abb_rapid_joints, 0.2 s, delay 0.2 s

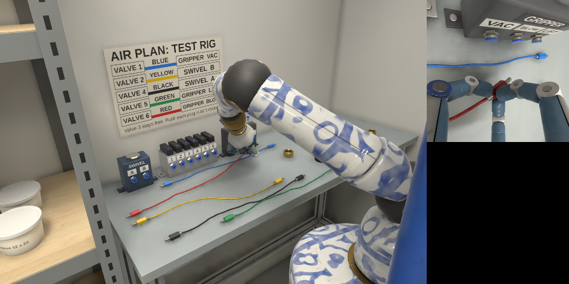R joints -51 56 -57 95 24 31 105, 644 10 47, 39 -43 -81, -36 -88 29, 9, tips 0 -16 132, 6 3 129, -12 8 133. Torso joints 519. Base. Camera -224 462 532, 85 -32 -41, -37 -93 -5
MoveAbsJ [-51.2,55.7,-57.2,94.7,24.3,30.6,105.3], vmax, fine, tool0;
g_MoveTo 8.5;
Set_thumb [0.0,-16.1,132.4];
Set_index [6.0,3.3,129.3];
Set_middle [-11.6,7.7,133.4];
Set_torso [518.8];
Set_base [0.0,0.0,0.0];

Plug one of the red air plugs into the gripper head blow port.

MoveAbsJ [-37.0,39.8,-39.2,106.1,19.4,10.5,77.6], vmax, fine, tool0;
g_MoveTo 0.4;
Set_thumb [0.0,-14.1,131.4];
Set_index [7.6,4.5,129.9];
Set_middle [-7.8,3.2,130.3];
